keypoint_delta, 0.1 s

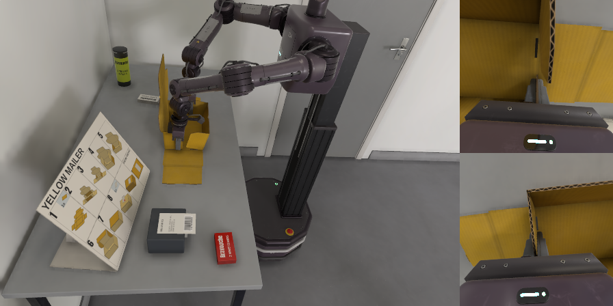R -106 813 1256, 1 100 0, 8 0 -100, 3. L -134 834 1002, -4 100 0, 6 0 -100, 2. Base. Camera 855, 7 64 76, 99 -11 0

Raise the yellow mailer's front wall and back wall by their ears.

R503521499498500506498500497 L501511500510501505511501496 B500500500
